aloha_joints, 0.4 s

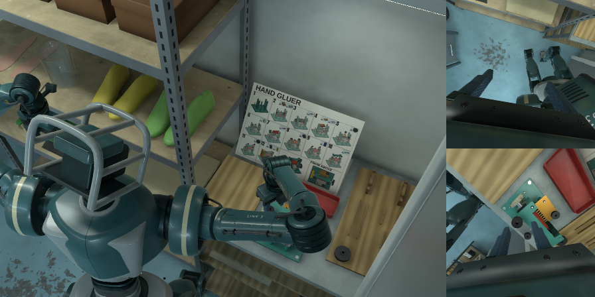R joints 29 121 -47 133 -78 62 161, 248 -426 186, 0 0 -100, 63 -78 0, 43. L joints 130 60 -75 128 -39 113 -118, 229 222 432, 0 0 -100, -34 -94 0, 110. Torso joints 379. Base. Camera -504 -402 1421, 61 11 -79, 14 -99 -2
[2.277, 1.044, -1.305, 2.229, -0.687, 1.969, -2.062, 1.00, 0.512, 2.116, -0.822, 2.323, -1.359, 1.082, 2.813, 0.39, 0.379, 0.000, 0.000, 0.000]

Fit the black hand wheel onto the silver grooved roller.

[2.277, 1.044, -1.305, 2.229, -0.687, 1.969, -2.062, 1.00, 0.624, 2.201, -0.997, 2.173, -1.228, 1.048, 2.420, 0.48, 0.379, 0.000, 0.000, 0.000]
